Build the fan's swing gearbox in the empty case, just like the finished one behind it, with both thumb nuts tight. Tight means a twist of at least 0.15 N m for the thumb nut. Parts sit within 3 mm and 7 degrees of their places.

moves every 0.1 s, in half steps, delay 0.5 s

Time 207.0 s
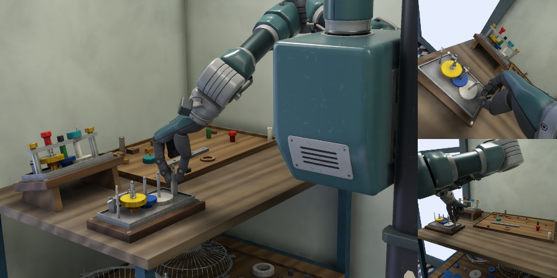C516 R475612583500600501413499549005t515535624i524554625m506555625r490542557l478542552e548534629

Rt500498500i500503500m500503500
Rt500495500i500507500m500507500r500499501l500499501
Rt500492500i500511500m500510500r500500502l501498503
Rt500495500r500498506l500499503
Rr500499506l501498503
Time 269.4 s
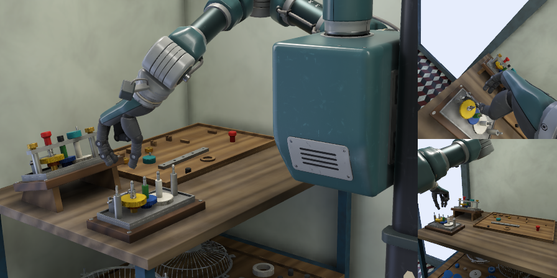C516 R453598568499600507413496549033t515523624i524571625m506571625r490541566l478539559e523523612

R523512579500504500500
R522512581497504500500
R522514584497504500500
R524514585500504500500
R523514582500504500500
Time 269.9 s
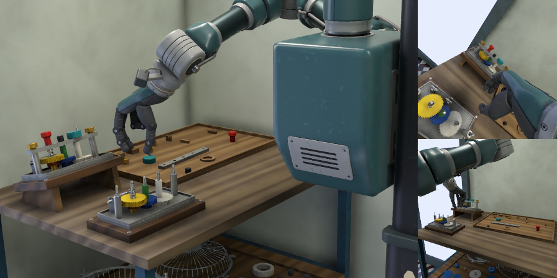C516 R458599591500600505415497553033t515523624i524571625m506571625r490541566l478539559e541526624

R522512581500504500500e549514511
R525514578499504499500
R526514576497504500500
R525516578499504501500
R525516578500504500500
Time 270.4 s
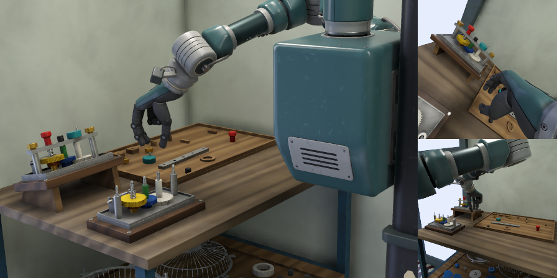C516 R464602614500600503417498556033t515523624i524571625m506571625r490541566l478539559e557530631

R526516579500504500500e530512505
R526520579499504501500
R524530567
R517538550
R511538533
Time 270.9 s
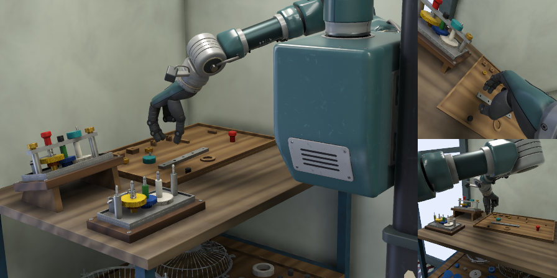C516 R471607636500600501419499559033t515523624i524571625m506571625r490541566l478539559e570535633

R507536519
R505530510
R503522505
R502510504
hold
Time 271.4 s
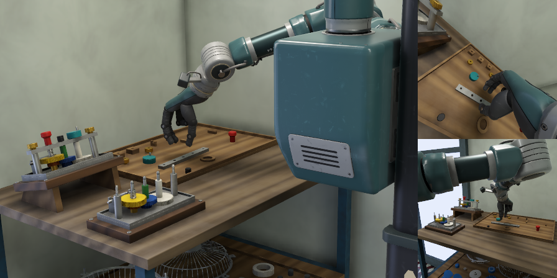C516 R477615655500600500420500560033t515523624i524571625m506571625r490541566l478539559e576539634

hold
hold
hold
hold
R500498494
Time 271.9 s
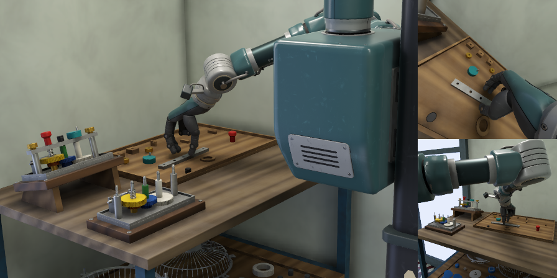C516 R478621658500600500420499560033t515523624i524571625m506571625r490541566l478539559e575543635

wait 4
R501502496
R501504493
R501504493
R501504496
R500504497
R500504497
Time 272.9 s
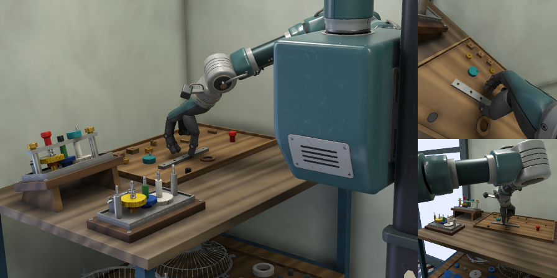C516 R478621657500600501420499560033t515523624i524571625m506571625r490541566l478539559e575543635

R501504496
hold
R503502497
hold
hold
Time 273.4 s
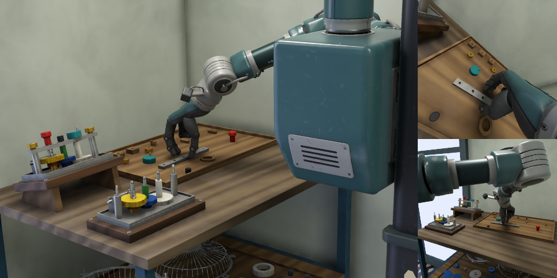C516 R478623657500600501420499560033t515523624i524571625m506571625r490541566l478539559e575543635

hold
hold
R501500499
hold
R501502499
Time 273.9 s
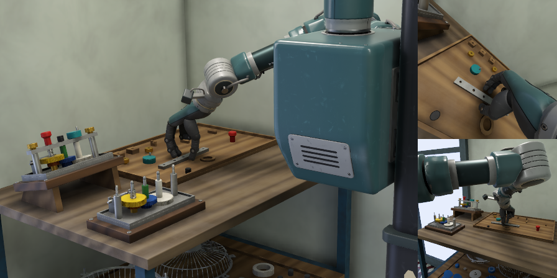C516 R478623657500600500420499560033t515523624i524571625m506571625r490541566l478539559e575544635

R500502500
hold
R501502499
hold
R500498497
hold
Rt499500501
hold
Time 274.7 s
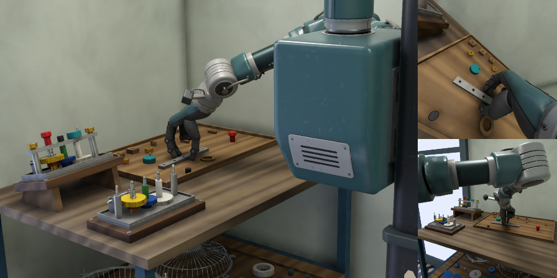C516 R478624657500600500420499560034t516523624i524571625m506571625r490541566l478539559e575544635

hold
R501500499
Rt500503499i500499500m500499500
R503500497t500507499i500495500m500495500
hold
Rt500505500i500495500m500495500
Rt500504500i500495500m500495500
Rt500503500i500495500m500495500
Rt500504500i500495500m500495500
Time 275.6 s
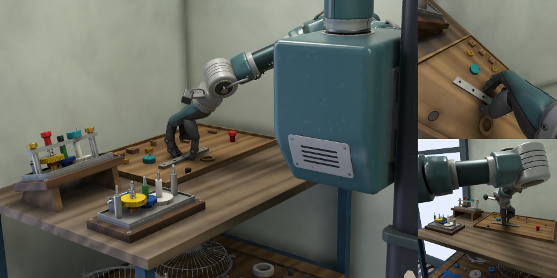C516 R478624657500600500420500560032t515524625i524570625m506571625r490541566l478539559e575544635

Rt500504500i500495500m500495500
Rt500505500i500495500m500495500
Rt500503499i500499499m500499499
Rt501509497i499497498m500497498r500500498l501500499
R501502499t501515495i499495498m500495497r500500497l501501497
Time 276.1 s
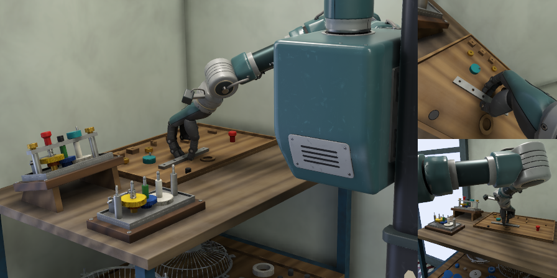C516 R478624657500600500420500560018t515530624i524562625m506563625r490541566l478539559e575544635

Rt501515495i499494498
Ri499493498m500494497r500500497
Rt501514496m500493497r500500497l500500498
Rl500500498
R500502497r500500497l500500498
